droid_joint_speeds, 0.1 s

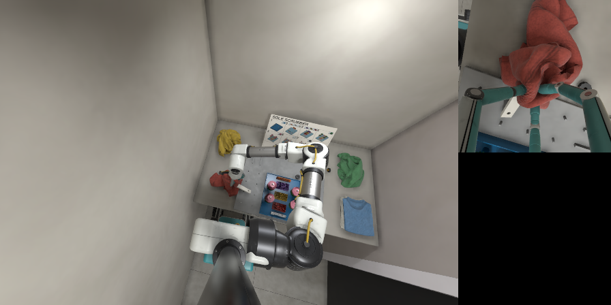R joints 76 19 -111 103 -110 69 -75, 346 22 890, 0 0 -100, 97 -25 0, 15, tips 0 -14 199, 11 6 200, -12 8 200. Torso joints 532. Base. Camera 34 4 2033, 40 7 -92, 16 -99 0

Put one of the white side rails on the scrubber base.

[-0.06, -0.19, 0.00, -0.30, 0.06, -0.05, -0.32, 0.93, 0.000, 0.000, 0.000, 0.000, 0.000, 0.000, 0.000, 0.000, 0.000, 0.000, 0.000, 0.000, 0.00]
